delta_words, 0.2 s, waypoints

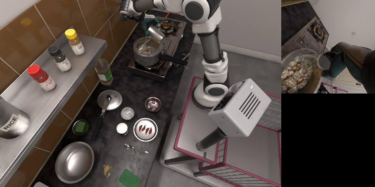R 61 597 795, 41 87 -26, 54 0 84, 54, tips 16 10 124, 21 78 125, 4 81 125, -12 79 121. Camera 869, -2 86 52, 100 3 0

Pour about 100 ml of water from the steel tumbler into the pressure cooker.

R right 0 tipaway 0 close 14t502546486i499472493m500483496r500493499
